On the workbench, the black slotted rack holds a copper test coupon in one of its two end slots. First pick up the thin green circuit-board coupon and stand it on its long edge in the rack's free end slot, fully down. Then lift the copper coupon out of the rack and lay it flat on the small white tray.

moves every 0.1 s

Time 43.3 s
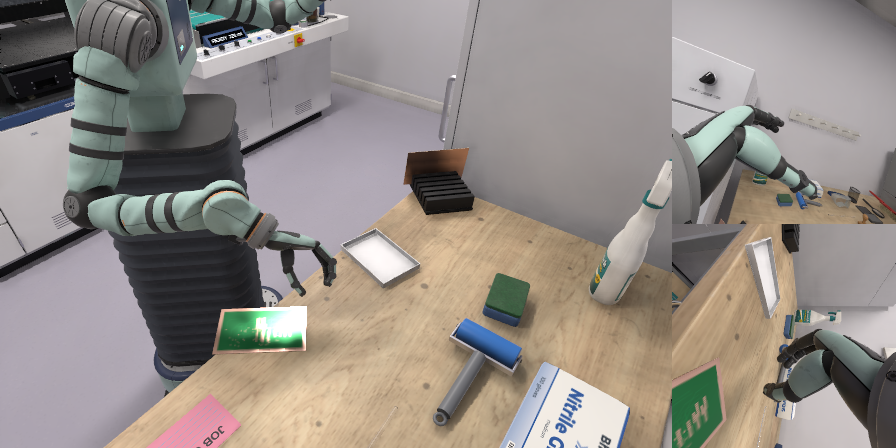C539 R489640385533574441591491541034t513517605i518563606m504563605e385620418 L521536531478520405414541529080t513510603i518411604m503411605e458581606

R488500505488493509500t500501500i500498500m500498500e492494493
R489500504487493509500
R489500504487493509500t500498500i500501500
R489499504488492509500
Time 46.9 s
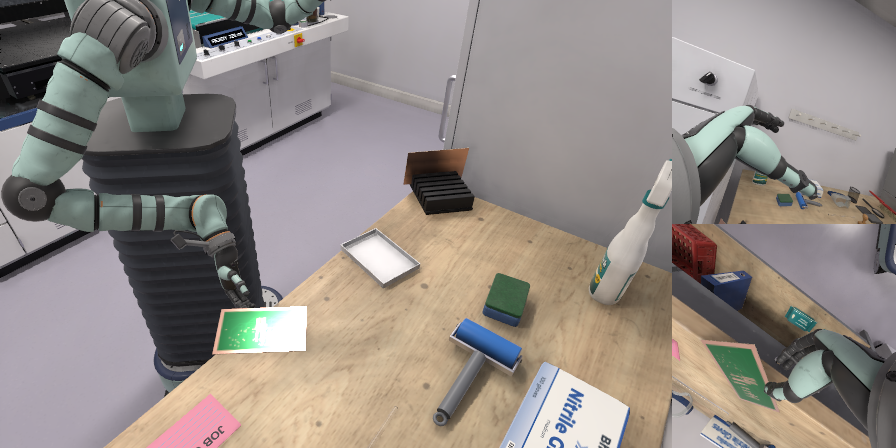C539 R457660393561500421500600500030t513518604i518561605m504561605e371606407 L521536531478520405414541529080t513510603i518411604m503411605e458581606

R506499484
R506499484
R505498485
R504498487
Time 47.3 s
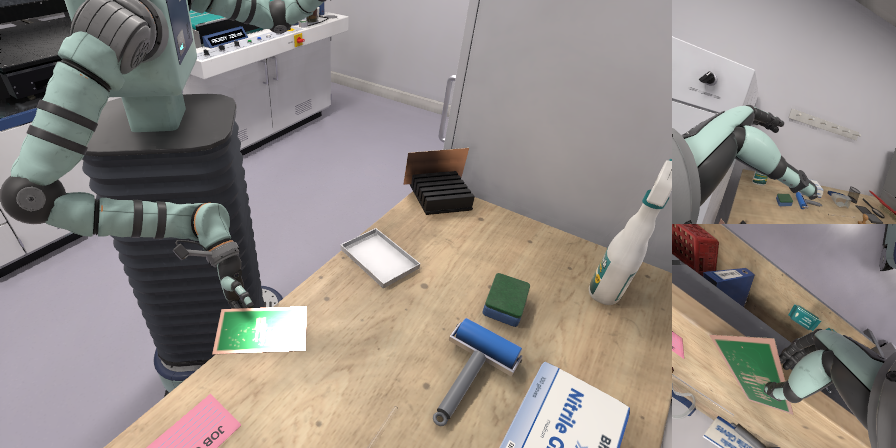C539 R460660386561500421500600500030t513518604i518561605m504561605e374605403 L521536531478520405414541529080t513510603i518411604m503411605e458581606

R502498492
hold
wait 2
Rt500505500i500495500m500495500
hold
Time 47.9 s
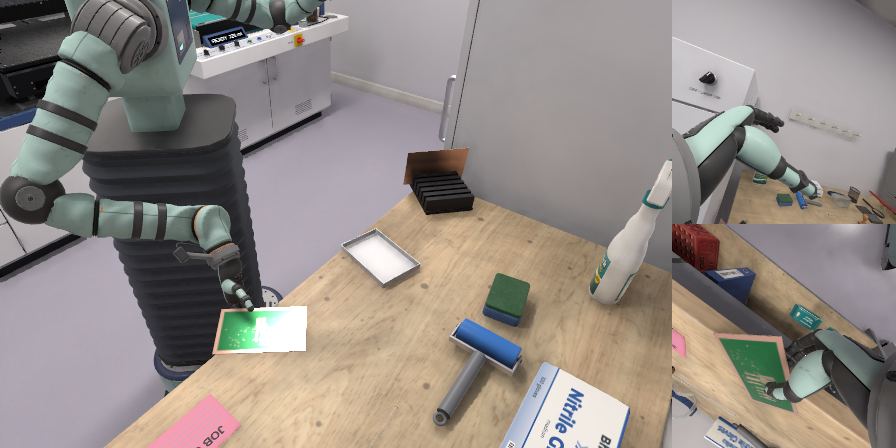C539 R460660385561500421500600500028t513519604i518559605m504560605e374604402 L521536531478520405414541529080t513510603i518411604m503411605e458581606

Ri500495500m500495500
Rt500504500i500495500m500495500
Rt500504500i500495500m500495500
Ri500495500m500495500
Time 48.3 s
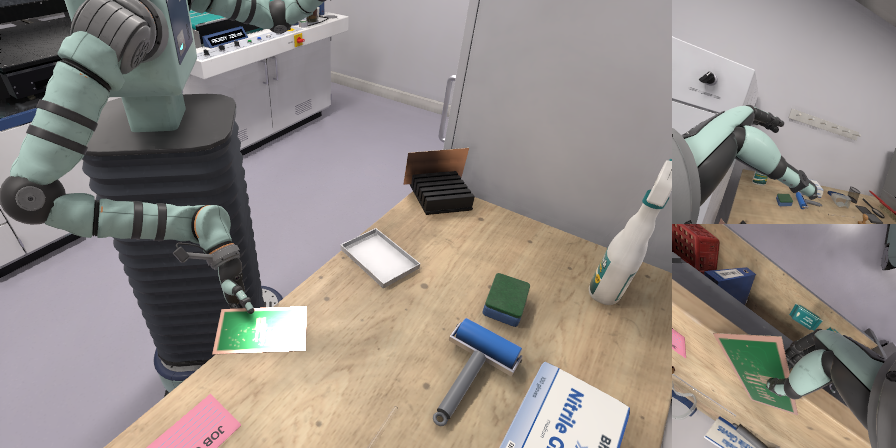C539 R460660385561500421500600500016t513524604i518553605m504553605e374604402 L521536531478520405414541529080t513510603i518411604m503411605e458581606

Rt500504500i500495500m500495500
Rt500504500i500495500m500495500
Rt500504500i500495500m500495500
Rt500504500i500494500m500494500
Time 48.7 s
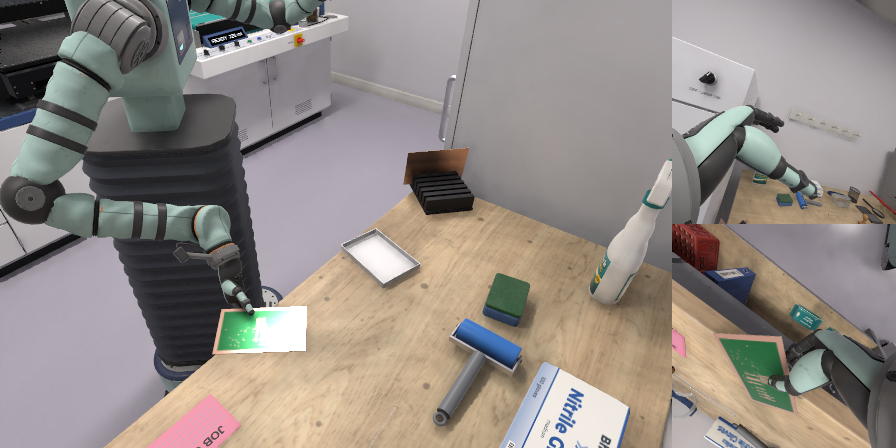C539 R460660385561500421500600500006t513529604i518547606m504547606e374604402 L521536531478520405414541529080t513510603i518411604m503411605e458581606

Rt500504500i500495500m500495500
Rt500504500
Rm500499499
Rt500507498i499494498m500497498
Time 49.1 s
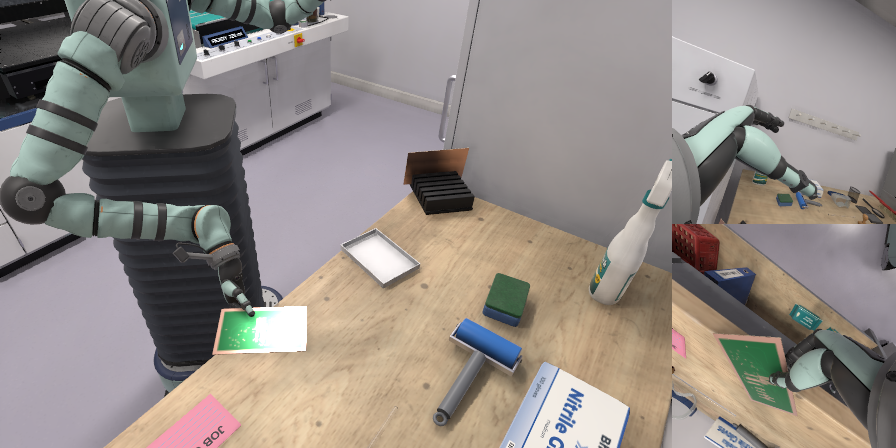C539 R460660385561500421500600500000t513532605i518543606m504543606e374604402 L521536531478520405414541529080t513510603i518411604m503411605e458581606

Rt501515494i499488495m500494497
Rt502521490i498485493m500492496
Ri498486493
R499494500t503522490i497486493
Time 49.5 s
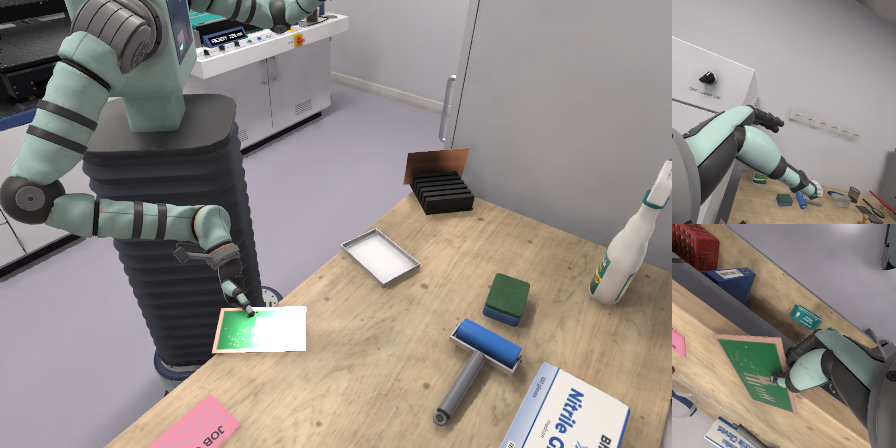C539 R460659385561500421500600500000t513533604i519541605m502542605e374604402 L521536531478520405414541529080t513510603i518411604m503411605e458581606

R499485500t503522489m502493496
R499477500i498485493
R499470501
R499467501i499484492
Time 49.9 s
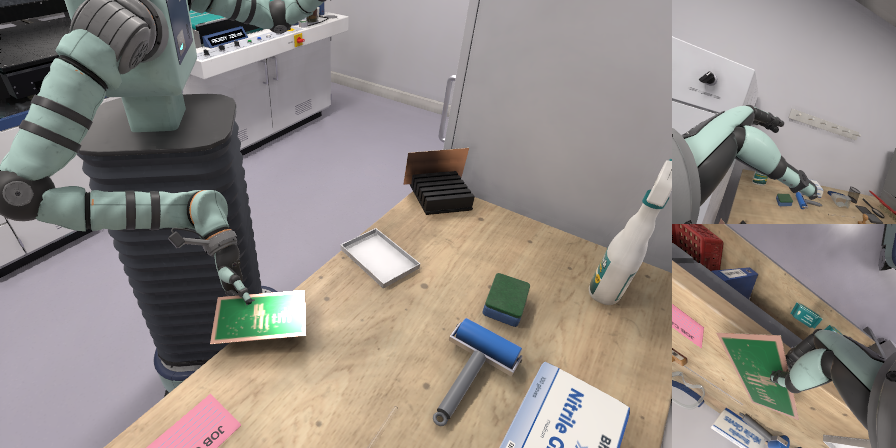C539 R460649385561501421499600501000t513533604i517542605m504542605e372601400 L521536531478520405414541529080t513510603i518411604m503411605e458581606

R500467500
R500470500
R499476500
R499485500
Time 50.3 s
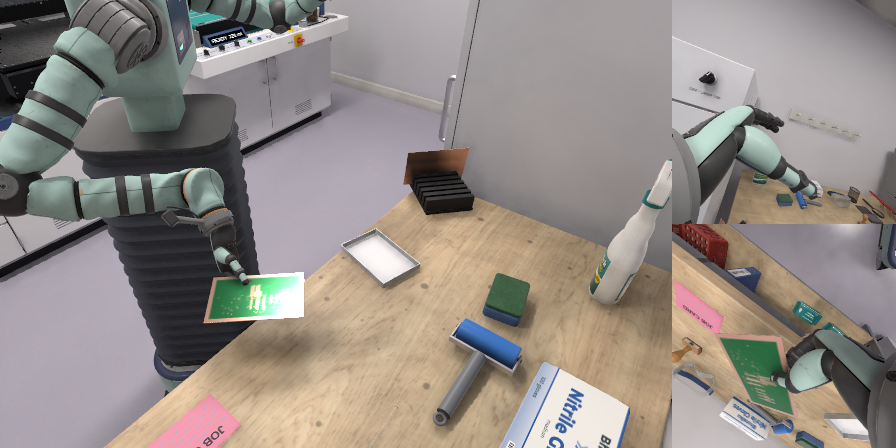C539 R460638385561501421499600501000t513533604i517542605m505542605e370597398 L521536531478520405414541529080t513510603i518411604m503411605e458581606

R499493500
hold
hold
hold
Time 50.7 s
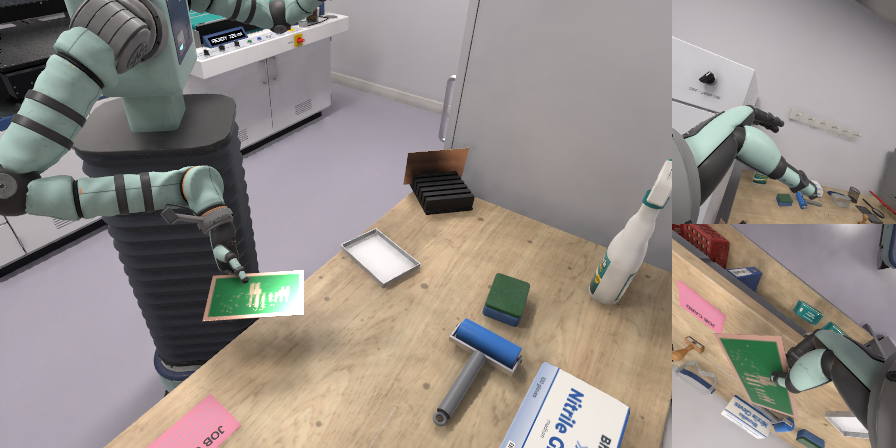C539 R460637385561500421500600500000t513533604i517542605m505542605e370597398 L521536531478520405414541529080t513510603i518411604m503411605e458581606

R507495508503500500500
R516492515507500501500
R525489521512499501500
R532487527515498502500
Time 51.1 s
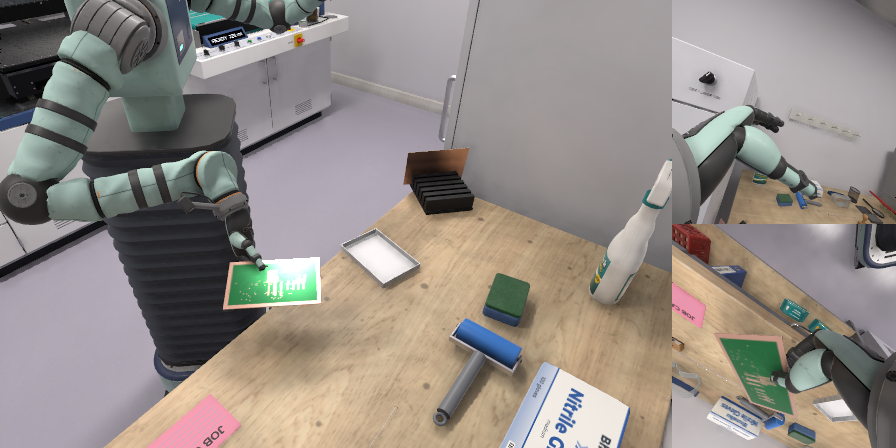C539 R469634392561512422498599514000t513533604i517542605m505542605e376602399 L521536531478520405414541529080t513510603i518411604m503411605e458581606

R536485530516499502500
R537485530517499502500
R536485530518498503500
R536485530517498503500
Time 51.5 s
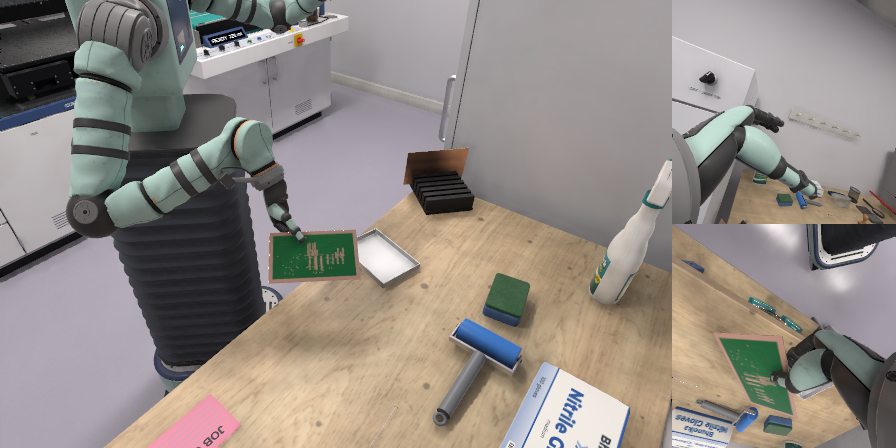C539 R486629406562535430494592539000t513533604i517542605m505542605e396614404 L521536531478520405413541529080t513510603i518411604m503411605e458581606

R535486530517498502500
R535486529517499502500
R535487529517499502500
R536488530517498502500
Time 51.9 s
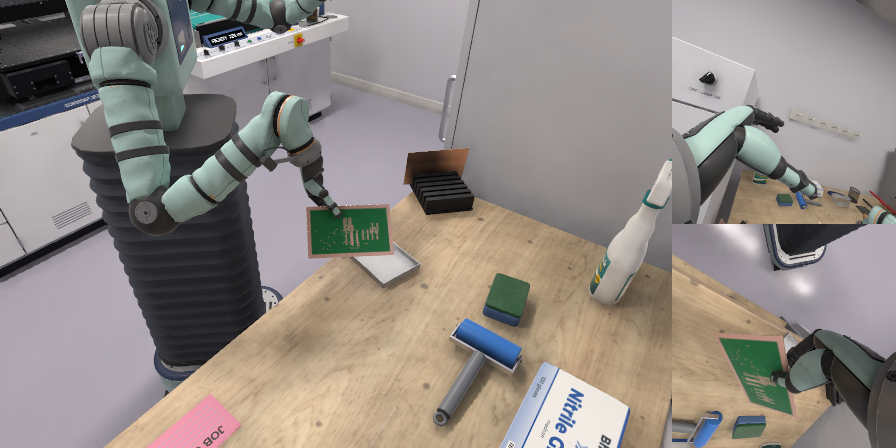C539 R502625419562554442490578562000t513533604i517542605m505542605e418618411 L521536531478520405413541529080t513510603i518411604m503411605e458581606

R536489529517498502500
R535490529518498502500
R535491529518499502500e538494517
R535492529517499502500e536493520
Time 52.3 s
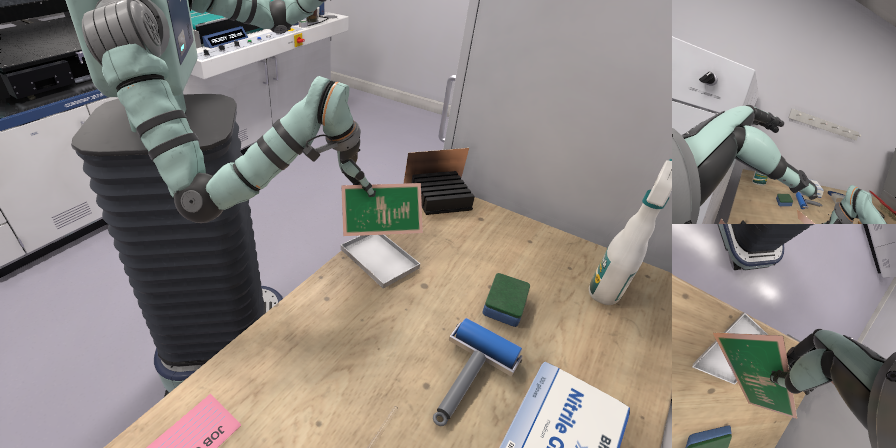C539 R519622432560569460486558580000t513533604i517542605m505542605e437615417 L521536531478520405413541529080t513510603i518411604m503411605e458581607

R535493529517498502500e533492520
R535494529518498501500e531491522
R535495529518499501500e530490523
R535495529517499502500e529487523
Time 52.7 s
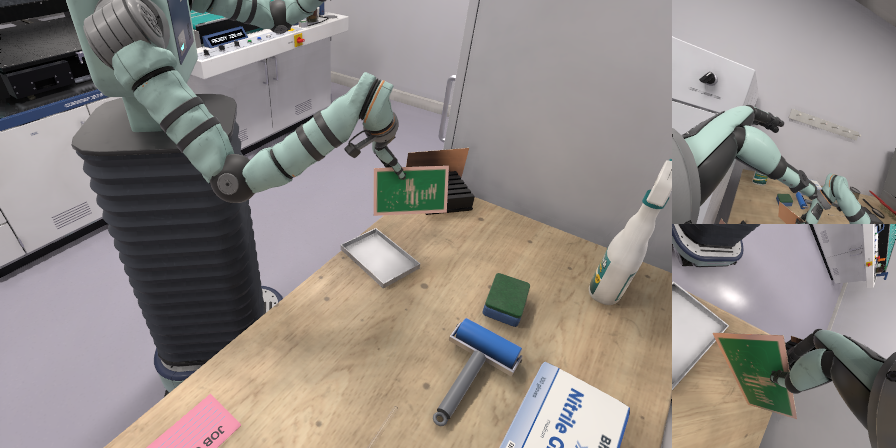C539 R536620446558579482482534592000t513533604i517542605m505542605e452610426 L521536531478520405413541529080t513510603i518411604m503411605e458581607

R535496528517499502500e528485523
R535497528517499501500
R535498528517499501500
R535498527516499501500
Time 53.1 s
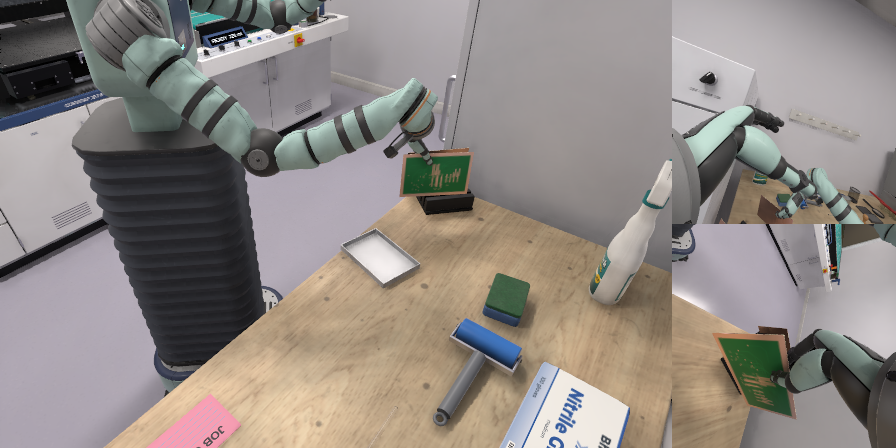C539 R552619459555583505479508597000t513533604i517542605m505542605e465602435 L521536531478520405413541529080t513510603i518411604m503411605e458581607

R533499525516499501500
R529501523514499501500
R518504515509500500500
R507505506
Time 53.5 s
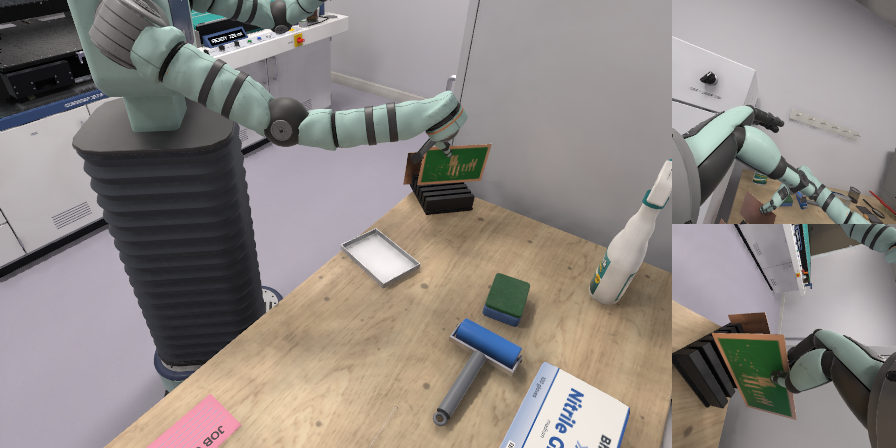C539 R563621469553582521477490597000t513533604i517542605m505542605e475589442 L521536531478520405413541529080t513510603i518411604m503411605e458581607

R501503501501501499500
hold
hold
hold
hold
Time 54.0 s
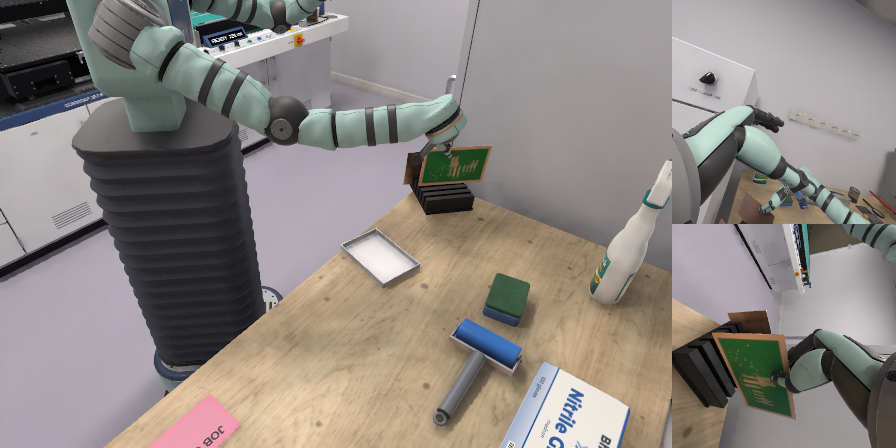C539 R564621469554582521478490597000t513533604i517542605m505542605e476589442 L521536531478520405414541529080t513510603i518411604m503411605e458581607

hold
R498499499
hold
R498498499
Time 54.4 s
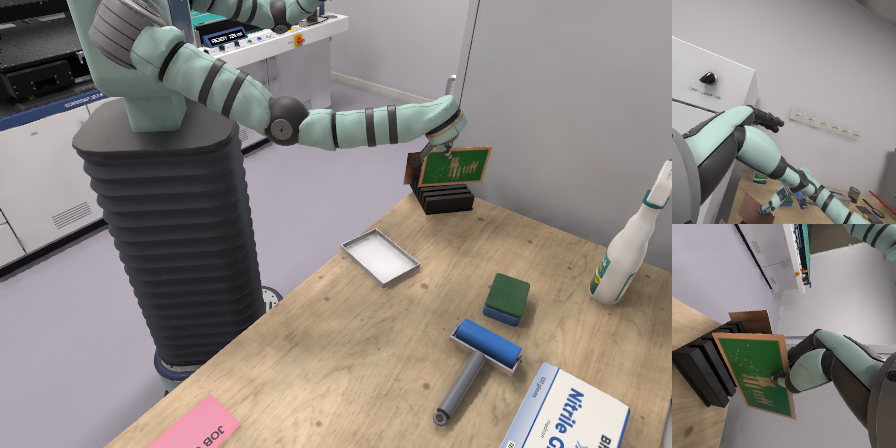C539 R564622468554582521478490597000t513533604i517542605m505542605e476589442 L521536531478520405414541529080t513510603i518411604m503411605e458581607

hold
hold
R497502500499500499500
R497507500498500498500
R497509500498500498500
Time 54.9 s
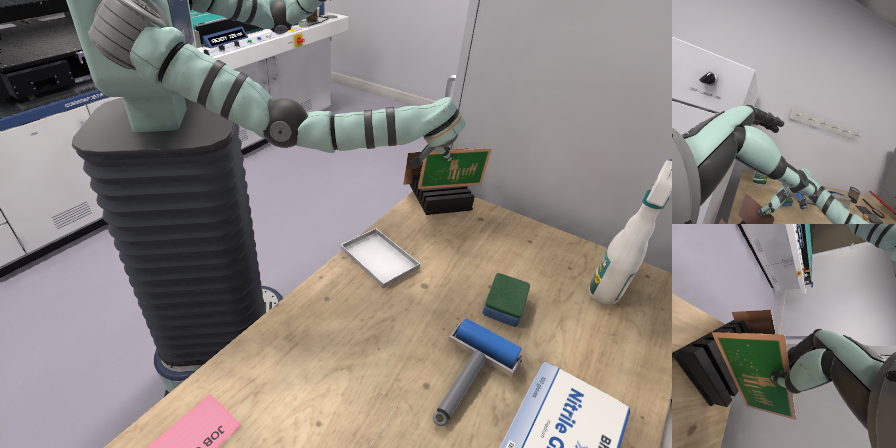C539 R563624468555581520478492597000t513533604i517542605m505542605e475590442 L521536531478520405414541529080t513510603i518411604m503411605e458581607

R496509500
R497508500499500499500
R498507500
R498506500
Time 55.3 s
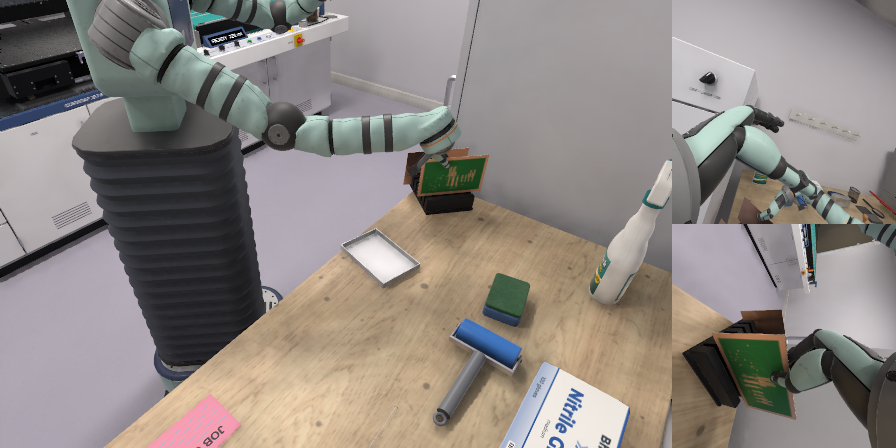C539 R563628468556581518477494597000t513533604i517542605m505542605e474592442 L521536531478520405414541529080t513510603i518411604m503411605e458581607

R498507500
R498510500
R498511500
R498511500
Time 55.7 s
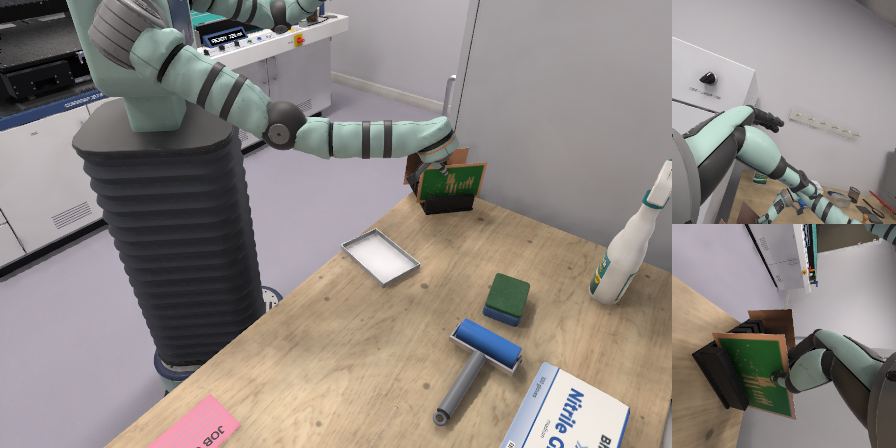C539 R563633468556581518477494597000t513533604i517542605m505542605e474592443 L521536531478520405414541529080t513510603i518411604m503411605e458581607

R498510500
R498505500
hold
hold
hold
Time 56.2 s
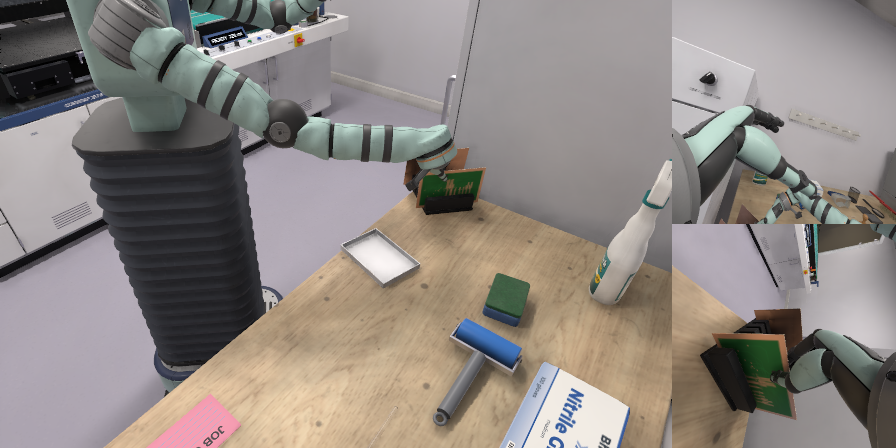C539 R563636468556581518477494597000t513533604i517542605m505542605e475591443 L521536531478520405414541529080t513510603i518411604m503411605e458581607

Rt502517493i499489495m500495497
Rt501506498i500496498m500498499
Rt500499500i501500500m500501500
Rt500499500i501501500m500501500
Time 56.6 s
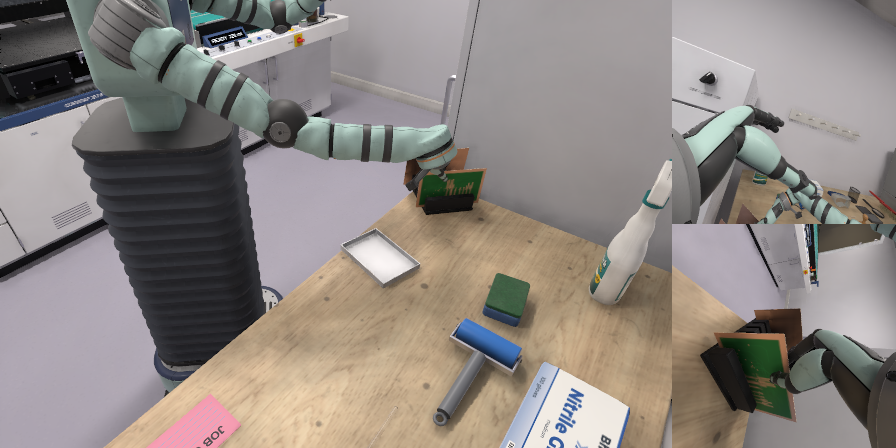C539 R563636468556581518477494597000t513532604i517543606m505543605e475591443 L521536531478520405414541529080t513510603i518411604m503411605e458581607

Rt500498500i500501500m500502500
Rt500498500i500502500m500502500
Rt500494500i500508500m500507500
Rt500489500i500514500m500513500
Rt500491500i501512500m499511500
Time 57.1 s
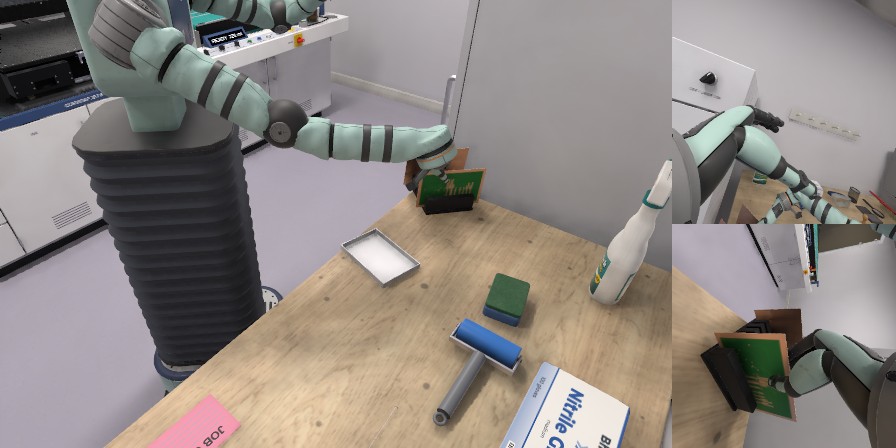C539 R563636468556581518477494597013t513526604i517551605m505550605e475591443 L521536531478520405414541529080t513510603i518411604m503411605e458581607

Rt500496500i501507500m499507500
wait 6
Rt500499500
hold
R498497500
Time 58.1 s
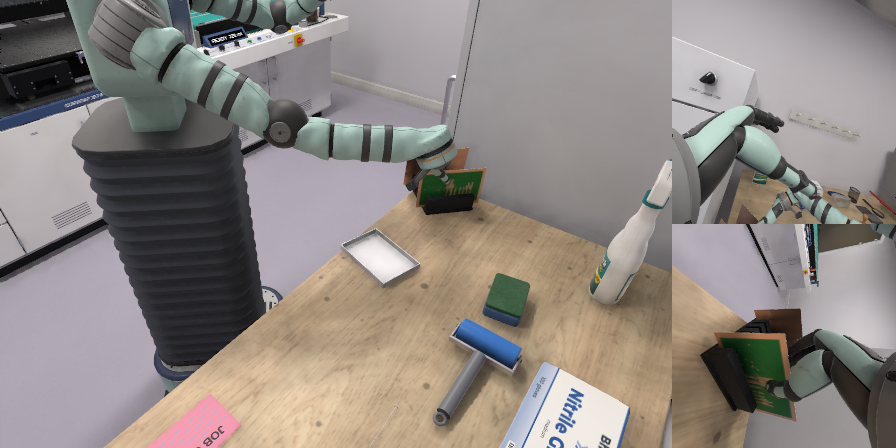C539 R563636468556581518477494597024t513521604i518558605m504557605e475591443 L521536531478520405414541529080t513510603i518411604m503411605e458581607

hold
hold
hold
R497489500
R497481500
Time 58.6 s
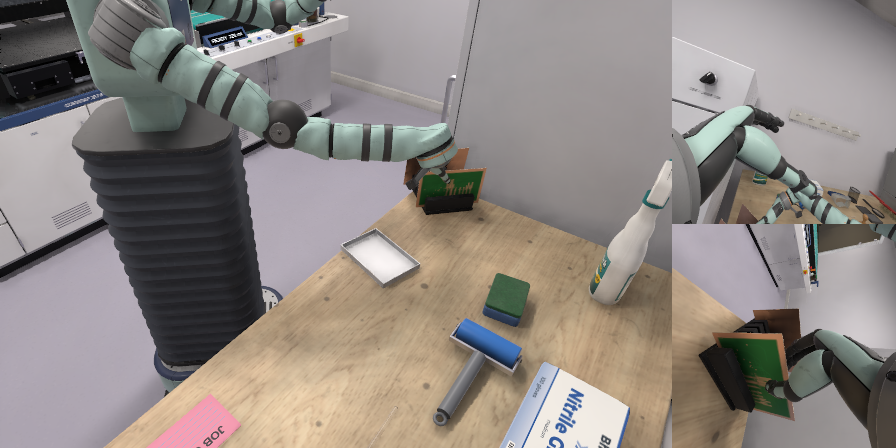C539 R563634468556581518477494597024t513521604i518558605m504557605e474592443 L521536531478520405414541529080t513510603i518411604m503411605e458581607

R498478502
R499477505
R499483517501501500500
R500490530501502501500
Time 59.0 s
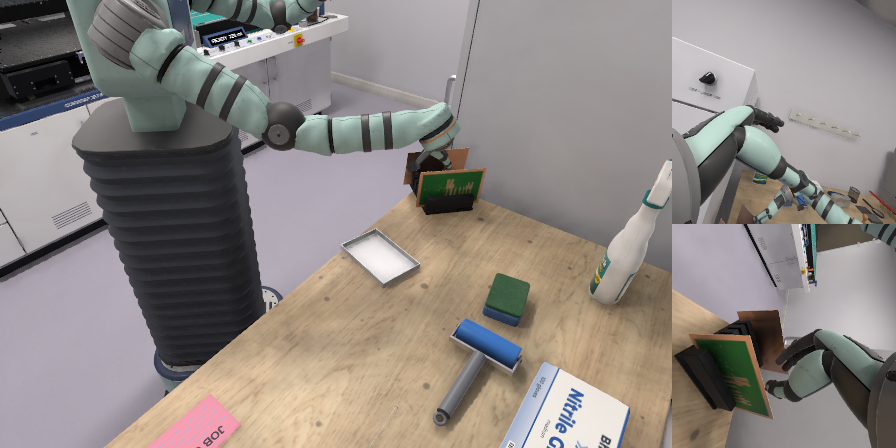C539 R563626472556581518478493597024t513521604i518558605m504557605e474592444 L521536531478520405414541529080t513510603i518411604m503411605e458581607

R501495539501503501500
R501498541501503501500
R500502538500502500500
R499505531500502500500
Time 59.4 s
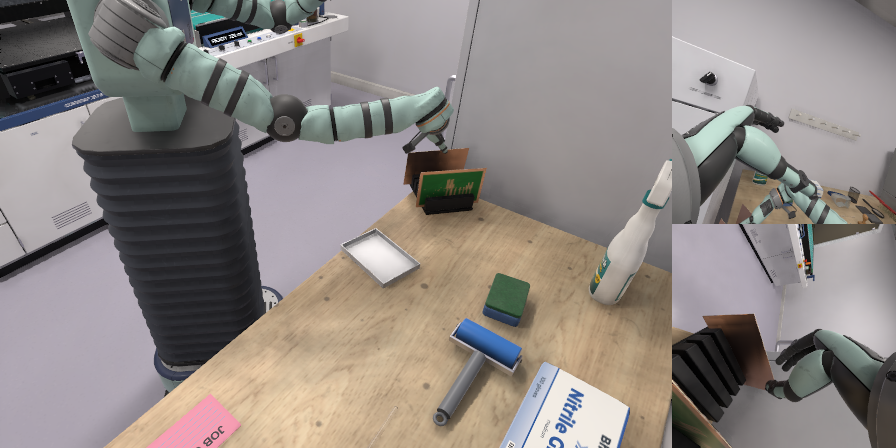C539 R564626489555582516482493598024t513521604i518558605m504557605e474592452 L521536531478520405414541529080t513510603i518411604m503411605e458581607

R498511517
R498516505
R498517500
R498515499
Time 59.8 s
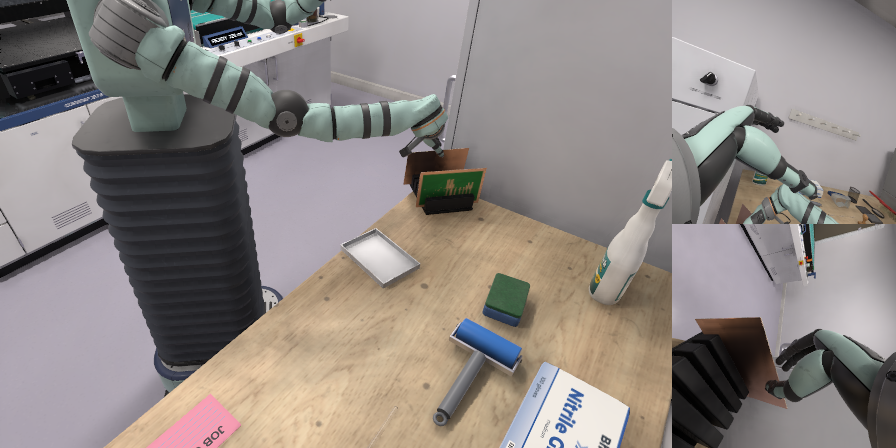C539 R564633494555582516483492598024t513521604i518558605m504557605e475591455 L521536531478520405414541529080t513510603i518411604m503411605e458581607

R498508499
hold
hold
Rt500502500i500497500m500497500
Rt500504500i500494500m500495500
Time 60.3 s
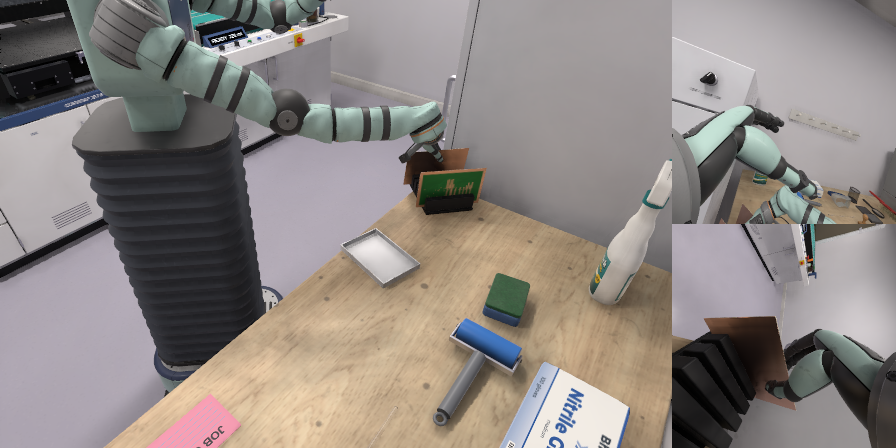C539 R564636494555582516483492598024t513521604i518557605m504557605e475591456 L521536531478520405414541529080t513510603i518411604m503411605e458581607

hold
Rt500503501i500494500m500495500
Rt500503501i500494500m500495500
Rt500504500i500494500m500495500
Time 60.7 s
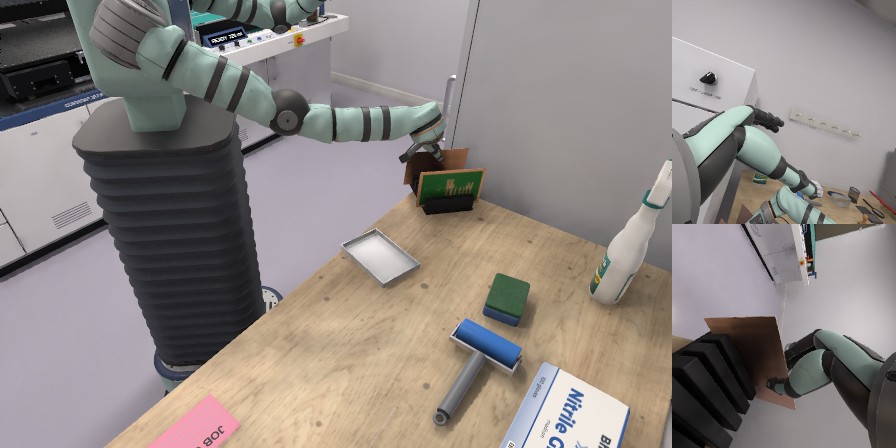C539 R564636494555582516483492598013t513525605i518550606m504550605e475591456 L521536531478520405414541529080t513510603i518411604m503411605e458581607

Rt500506500i500494500m500495500
Rt500506500i500494500m500495500
Rt500505500m500495500
Rt500506500m500496500
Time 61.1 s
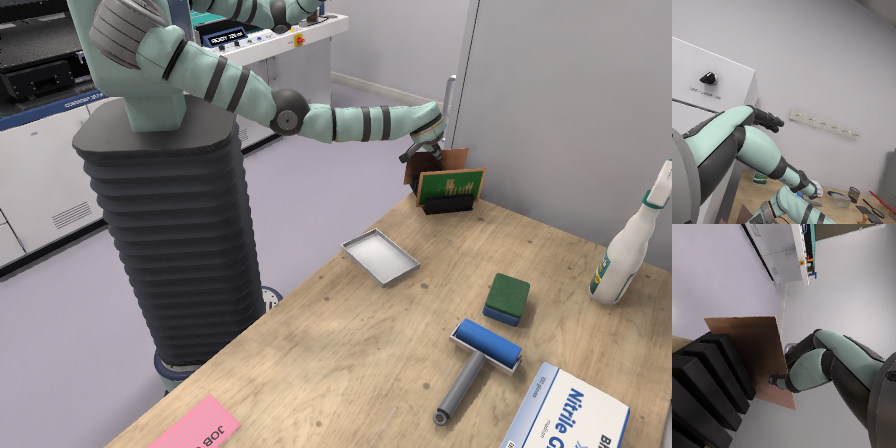C539 R564636494555582516483492598000t513531605i518544606m504544605e475591456 L521536531478520405414541529080t513510603i518411604m503411605e458581607

Rt500502499i500498499m500500499
Rt500509496i499493497m500498498
Rt501515493i499489495m500496497
Rt502519492i498487494m500494497
hold
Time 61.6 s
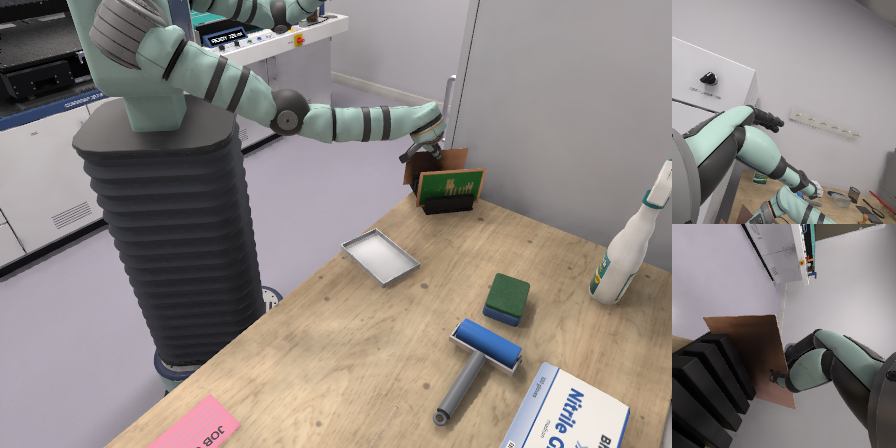C539 R565636494555582516483492598000t514533604i522541605m503542604e475591456 L521536531478520405414541529080t513510603i518411604m503411605e458581607

R498497499
R498491499m500496498
R498483498
R498480497
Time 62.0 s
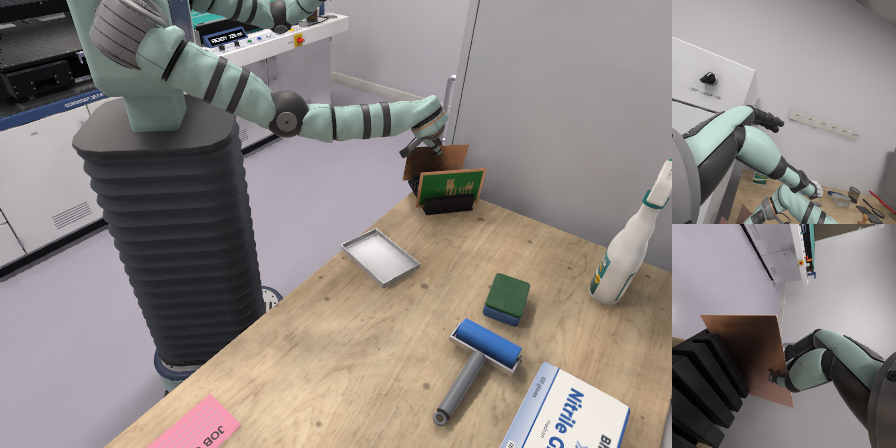C539 R565632493556582516483492598000t515533604i523541605m503542604e475591455 L521536531478520405414541529080t513510603i518411604m503411605e458581607

R498478498
R498476499i494487494
R499473499
R499470499
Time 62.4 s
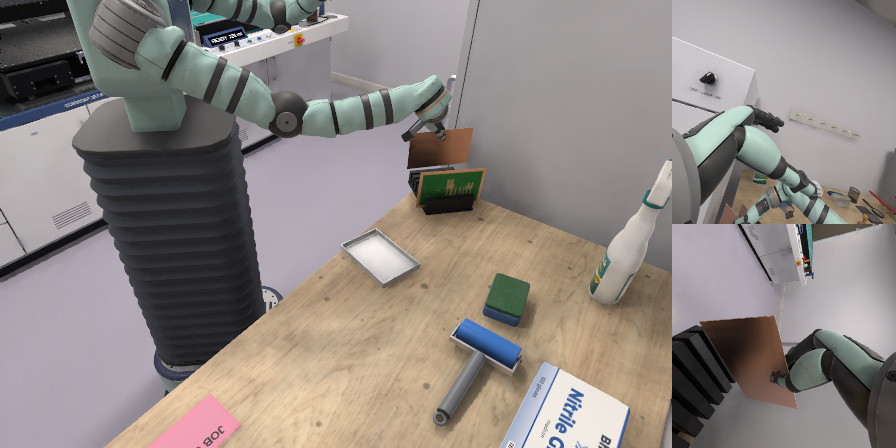C539 R565621493555582516483492598000t512533604i516542605m503543604e475591454 L521536531478520405414541529080t513510603i518411604m503411605e458581607

R498468499i499488494
R498467499
R499468500
R499473500
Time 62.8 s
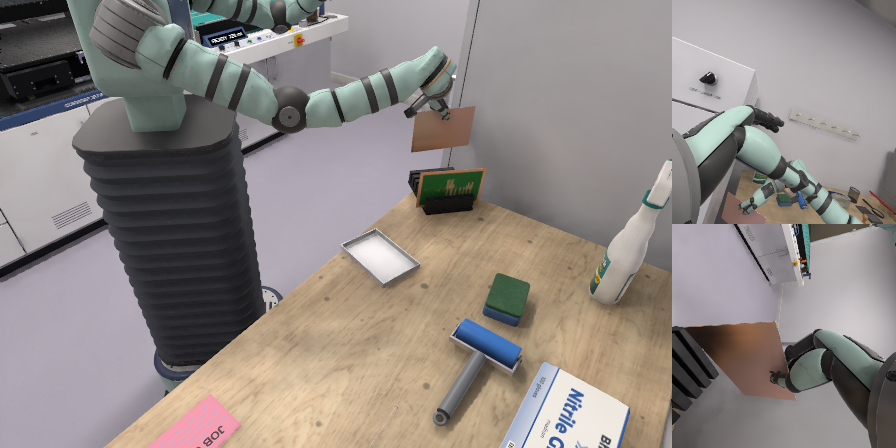C539 R565608493556582516483492598000t512533604i522539604m503544605e476588453 L521536531478520405414541529080t513510603i518411604m503411605e458581607

R498479500
R498488499t504519492i494489495m501493497
hold
hold
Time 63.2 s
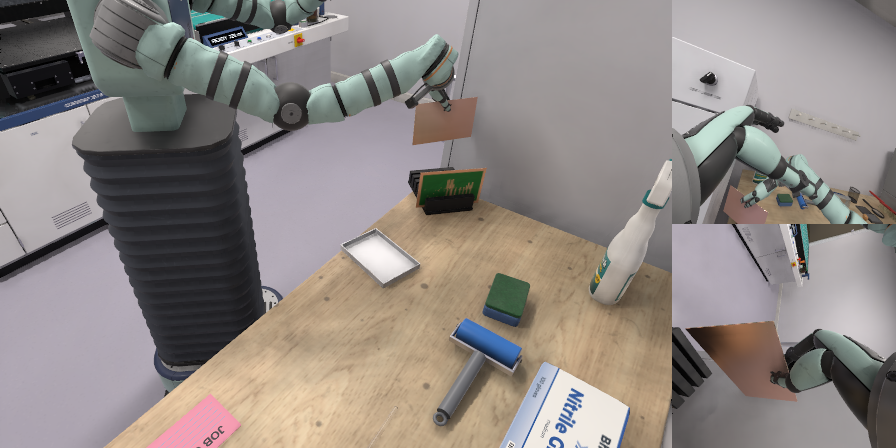C539 R565604493555582516483492598000t512533604i520540605m503544605e477587453 L521536531478520405414541529080t513510603i518411604m503411605e458581607

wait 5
Rt505519492i496488494m501493496
hold
hold
R493497491497505501500e497506492
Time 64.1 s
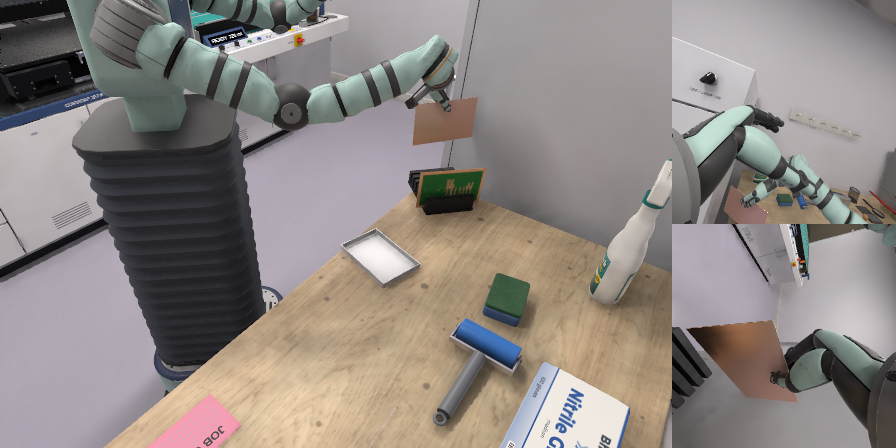C539 R565604493555582516483492598000t512533604i519540605m504543605e477587453 L521536531478520405414541529080t513510603i518411604m503411605e458581607

R488496482494510502500
R485495476493513502500
R483495473492514503500
R483497473492514503500t506519492
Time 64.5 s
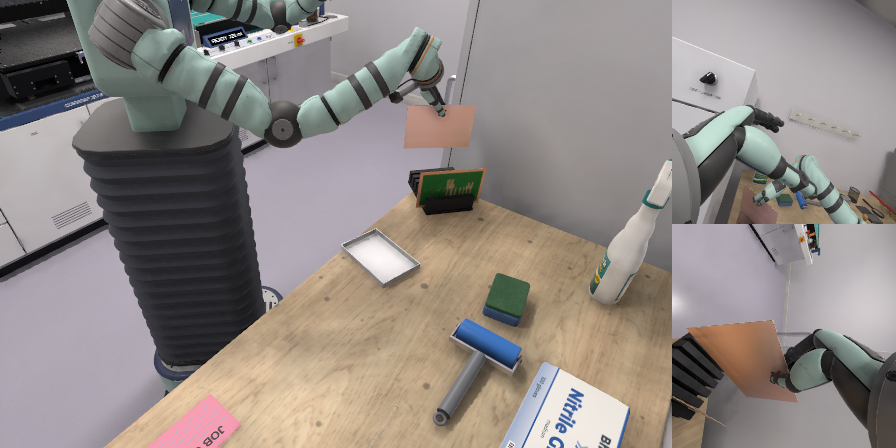C539 R559603482554584497502503600000t512533604i519540605m504543605e473594447 L521536531478520405414541529080t513510603i518411604m503411605e458581607

R483498473491515503500
R484499472491515504500
R484500472491515504500
R483502472491515503500
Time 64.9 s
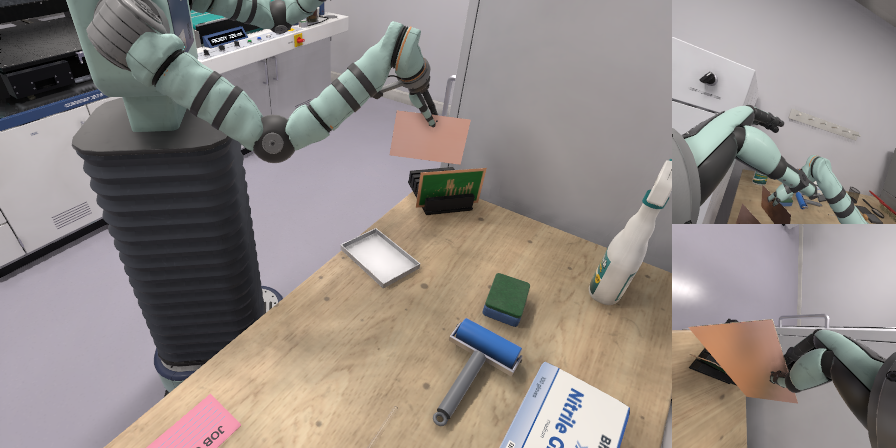C539 R552603470546585474524516596000t513533604i519540605m504543605e469599441 L521536531478520405414541529080t513510603i518411604m503411605e458581607

R483503472491515503500e493508495
R484505472491516504500
R484507472490516504500
R484509472490515503500
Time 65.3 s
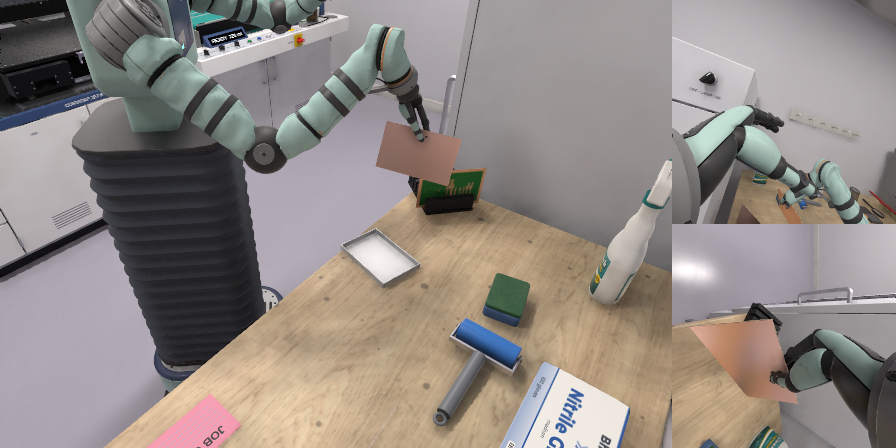C539 R544606457534582453544531585000t513533604i519540605m504543605e465603438 L521536531478520405414541529080t513510603i518411604m503411605e458581607

R484513472491515503500
R484516472491515503500
R484519472491515503500
R484522472490515504500
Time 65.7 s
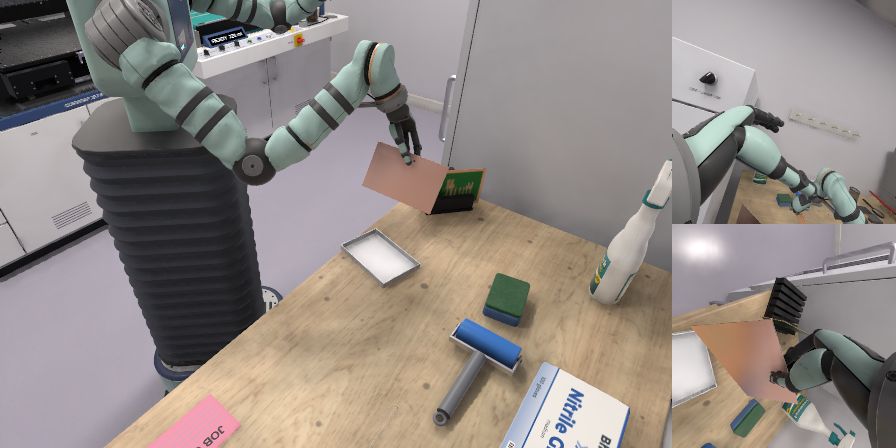C539 R537614444518575436560543568000t513533604i519540605m504543605e459607434 L521536531478520405414541529080t513510603i518411604m503411605e458581607

R485524472490516504500
R485525472491516503500t506520492m500494497
R485525473491514503500
R488525478493511502500
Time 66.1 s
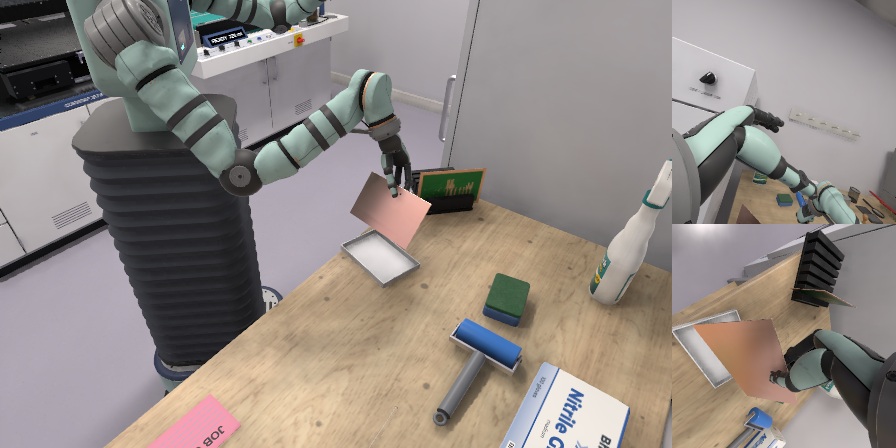C539 R530625431497566425570555545000t513533604i519541605m503543605e454611431 L521536531478520405414541529080t513510603i518411604m503411605e458581607

R491525485495508501500
R494522492497505501500
R497517497
R498509500
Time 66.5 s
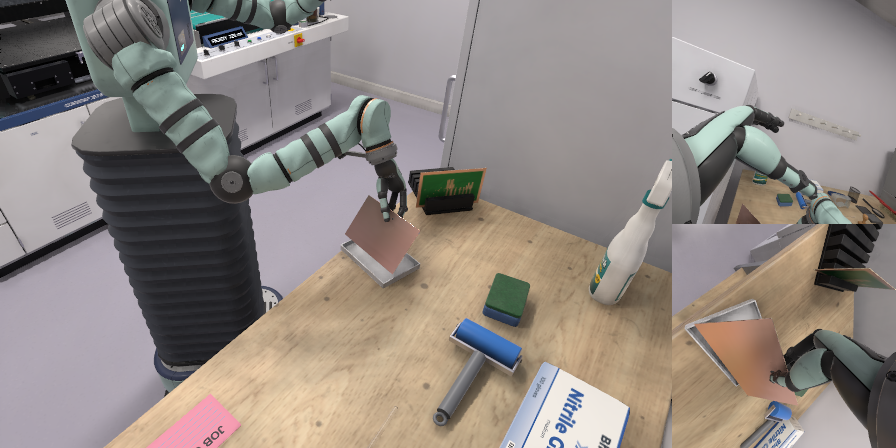C539 R527635426490562422573558537000t513533604i520541605m503543605e450613429 L521536531478520405414541529080t513510603i518411604m503411605e458581607

hold
hold
R499498500
R499499500
R500503500498500504500
